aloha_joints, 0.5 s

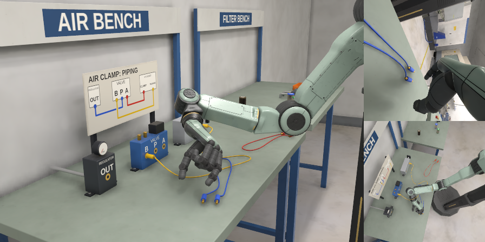R joints -81 30 76 59 -110 -138, -19 576 70, -50 45 -74, -71 -70 5, 47, tips 20 11 148, 19 102 149, 8 52 89, -13 49 80. Torso joints 625. Base. Camera -975 743 500, 96 -13 -26, -14 -99 -2
[-1.409, 0.531, 1.324, 1.028, -1.919, -2.402, 0.41, 0.020, 0.011, 0.148, 0.019, 0.102, 0.149, 0.008, 0.052, 0.089, -0.013, 0.049, 0.080, 0.625, 0.000, 0.000, 0.000]

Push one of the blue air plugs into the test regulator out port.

[-1.413, 0.534, 1.293, 1.036, -1.935, -2.454, 0.40, 0.020, 0.011, 0.149, 0.019, 0.102, 0.149, 0.008, 0.052, 0.089, -0.013, 0.049, 0.079, 0.625, 0.000, 0.000, 0.000]
